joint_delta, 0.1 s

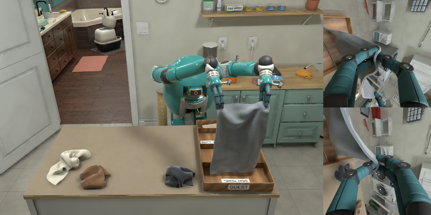R joints 132 29 -58 49 53 -80 51, 760 -14 1201, 79 1 -61, 61 -9 78, 0, tips 0 -7 146, 12 6 147, -12 3 146. L joints 126 55 -62 53 -99 66 17, 788 201 1201, 76 -23 -61, 61 -8 79, 0, tips 0 6 143, 12 -6 145, -12 -6 145. Torso joints 395. Base. Camera 1946 -389 1878, -87 8 -48, 10 99 -3

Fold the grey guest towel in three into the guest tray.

R503500501499500497499500t500526484i500480489m500482490 L505499500496501504498500t500482490i500515493m500514493
